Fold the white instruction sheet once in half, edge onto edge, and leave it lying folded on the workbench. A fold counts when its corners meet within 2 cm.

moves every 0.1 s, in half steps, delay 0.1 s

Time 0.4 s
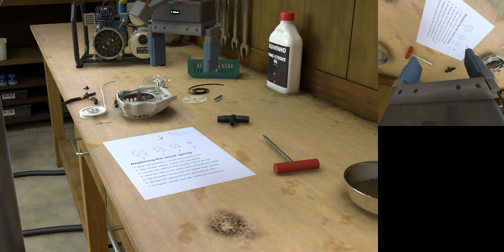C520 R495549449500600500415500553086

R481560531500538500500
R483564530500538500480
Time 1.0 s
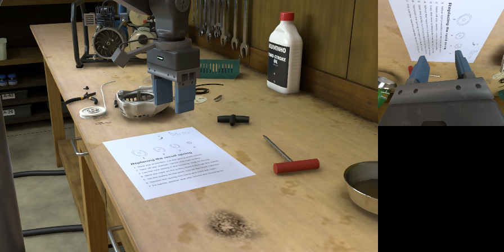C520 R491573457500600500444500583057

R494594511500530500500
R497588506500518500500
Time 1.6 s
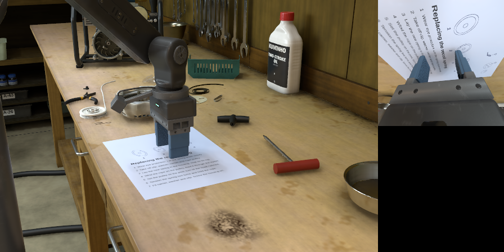C520 R490591459500600500458500591057

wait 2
R502508502
R501516504
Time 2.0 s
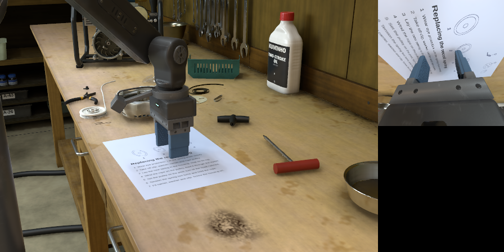C520 R490591459500600500458500591057

R500522502
R498520502500502500494
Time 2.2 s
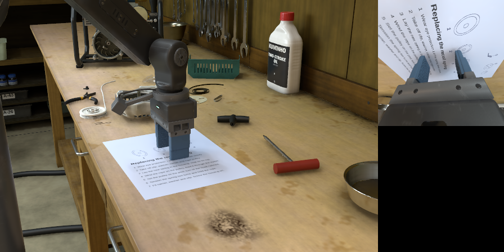C520 R490593459500600500458500591057

R498512502
R499504504500500500484
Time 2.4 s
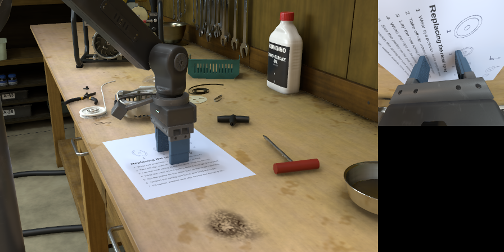C520 R490595459500600500459500591057

R497504504
R497504504500500500490
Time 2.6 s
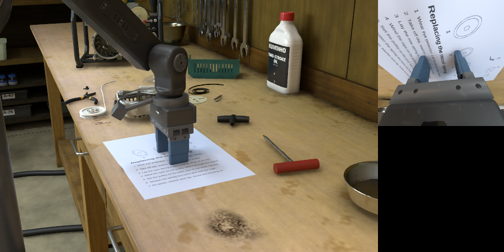C520 R490595460500600500459500591045

R497504504500500500490
R497504504500500500490
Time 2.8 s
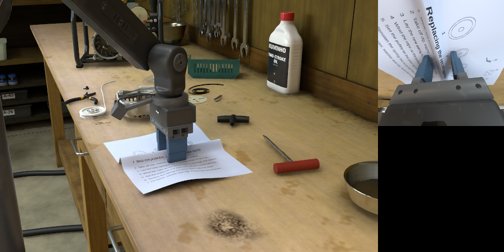C520 R489595460500600500459500591036

R497504504500500500490
R497504504500500500490
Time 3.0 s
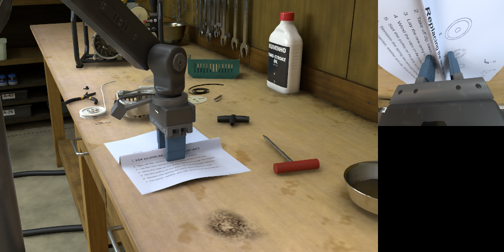C520 R489595461500600500458500591026

R498504502500500500492
hold
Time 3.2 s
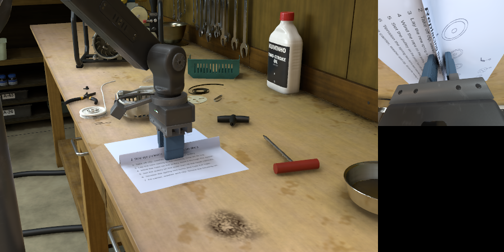C520 R489595461500600500458500591016

R500504500500500500493
R500504500500500500493
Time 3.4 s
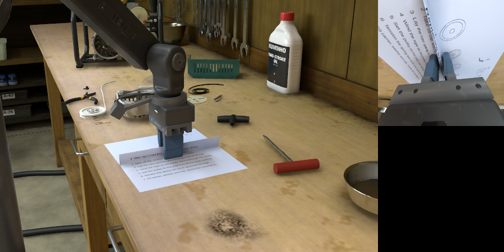C520 R489595461500600500458500591010

hold
R500504498500500500495
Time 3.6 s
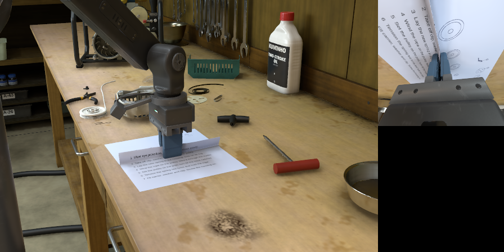C520 R489595461500600500458500591004

hold
hold
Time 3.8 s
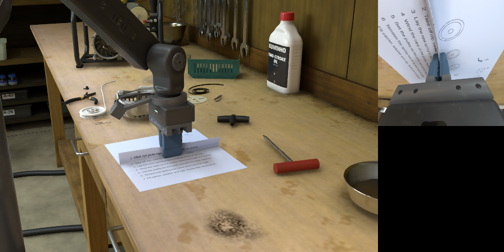C520 R489595461500600500458500591001

R500500500502502502500
R498476502515502506500
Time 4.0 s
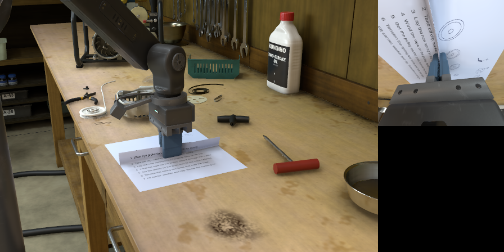C520 R489595461500600500458500591001

R497448504528500513500
R497430508536498516500
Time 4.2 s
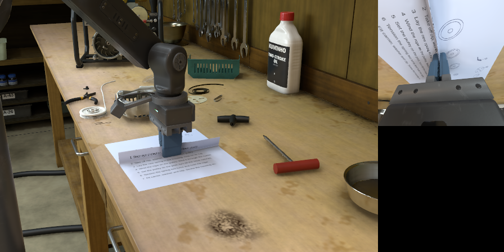C520 R489592461497600507459492591001

R496430512538500518500
R494432515538500518500
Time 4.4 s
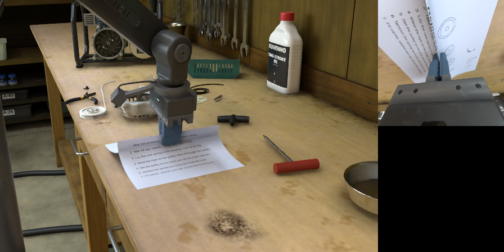C520 R488584462491597521459477589001

R491434517536500516500
R491442519536500516500
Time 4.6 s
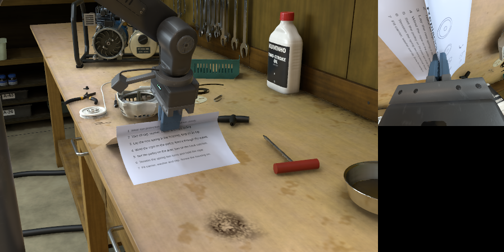C520 R488577464485593534461463585001

R493450519536500518500
R493458517538500518500
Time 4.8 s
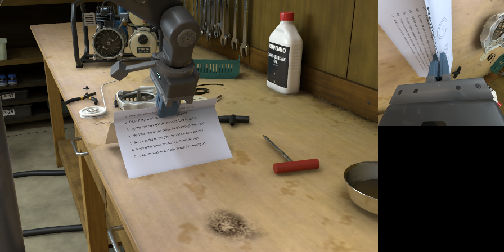C520 R487571466480587546464450579001

R491466517538500516500
R494476515536500516500
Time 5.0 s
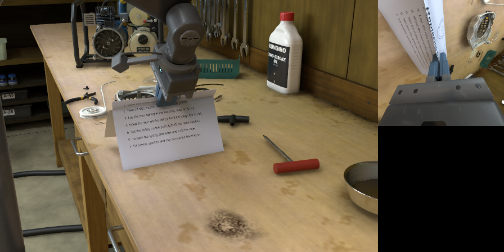C520 R486567468474578557468437571001

R494484511536500518500
R497492506538500518500
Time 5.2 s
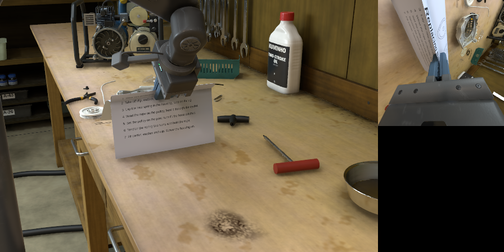C520 R485565470470568567472427562001

R500496502534500515500
R500500502521500509500
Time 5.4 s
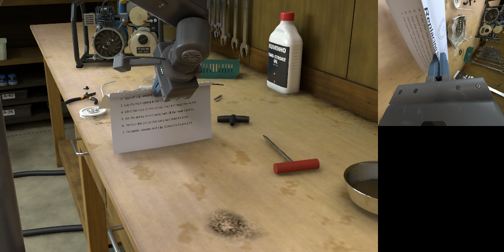C520 R485564470466557575477418552001

hold
R500500500502500500500
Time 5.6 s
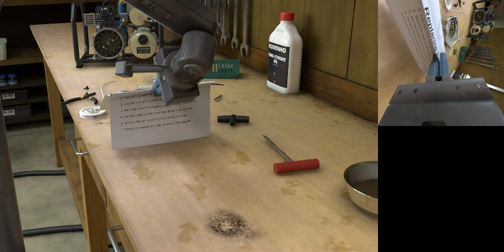C520 R485564470465551578479414547002

hold
hold
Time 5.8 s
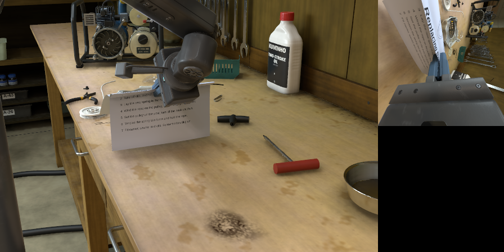C520 R485564470465551579479414546002

hold
hold
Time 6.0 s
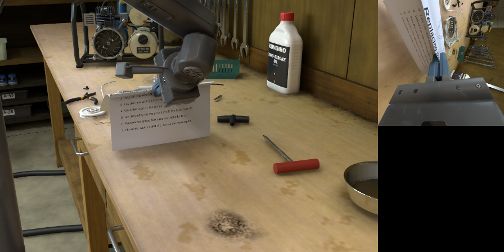C520 R485564470465551579479414546002

hold
hold
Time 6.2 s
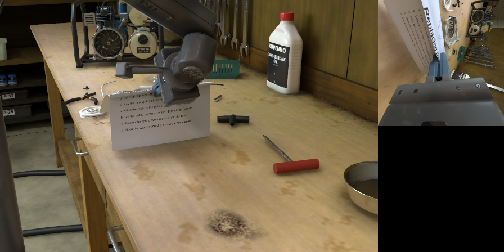C520 R485564470465551579479414546002

hold
hold
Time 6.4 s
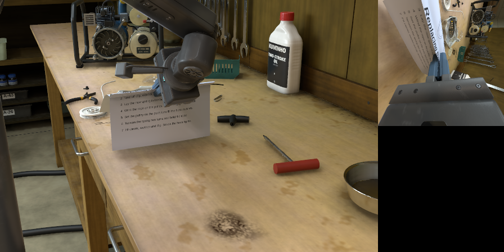C520 R485564470465551579479414546002

hold
R510512475507498505500
R522522449515498508500
